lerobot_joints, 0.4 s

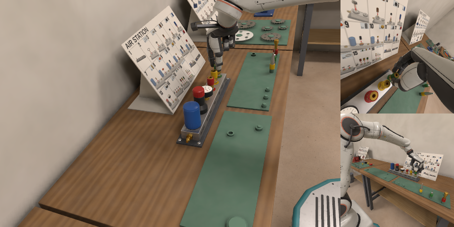R joints 6 13 88 -55 73 49, 666 -169 89, 0 0 -100, 45 -89 0, 20, tips 21 46 176, 34 86 178, 9 87 178, -14 60 80, -31 60 72. Torso joints 249. Base. Camera 396 801 598, 38 -72 -58, -92 -37 -13
{"j1.pos": 6.4, "j2.pos": 13.0, "j3.pos": 87.8, "j4.pos": -55.3, "j5.pos": 72.6, "j6.pos": 49.0, "grip.pos": 15, "thumb_x.pos": 20.7, "thumb_y.pos": 45.5, "thumb_z.pos": 176.2, "index_x.pos": 34.3, "index_y.pos": 86.2, "index_z.pos": 178.2, "middle_x.pos": 8.5, "middle_y.pos": 87.5, "middle_z.pos": 177.8, "ring_x.pos": -14.0, "ring_y.pos": 60.4, "ring_z.pos": 79.7, "little_x.pos": -31.1, "little_y.pos": 59.5, "little_z.pos": 72.4, "t1.pos": 249.3, "forward.pos": 0.0, "left.pos": 0.0, "turn_left.pos": 0.0}

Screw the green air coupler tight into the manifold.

{"j1.pos": 13.3, "j2.pos": 7.5, "j3.pos": 94.6, "j4.pos": -30.9, "j5.pos": 51.4, "j6.pos": 15.6, "grip.pos": 20, "thumb_x.pos": 20.6, "thumb_y.pos": 42.7, "thumb_z.pos": 176.3, "index_x.pos": 33.7, "index_y.pos": 92.0, "index_z.pos": 178.2, "middle_x.pos": 8.5, "middle_y.pos": 91.5, "middle_z.pos": 177.8, "ring_x.pos": -13.8, "ring_y.pos": 60.1, "ring_z.pos": 81.8, "little_x.pos": -31.0, "little_y.pos": 58.6, "little_z.pos": 74.4, "t1.pos": 249.3, "forward.pos": -0.1, "left.pos": -0.2, "turn_left.pos": 0.0}
